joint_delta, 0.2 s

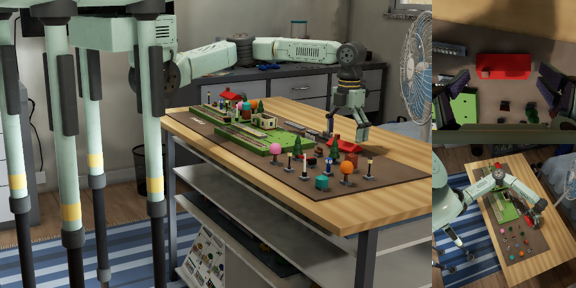R joints -5 98 90 88 82 90 -72, 668 -353 50, 0 0 -100, -18 -98 0, 112. Torso joints 619. Base. Camera -673 -1133 478, 68 67 -29, 70 -71 0

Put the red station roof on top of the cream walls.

R500489511504510487498500 B500500500
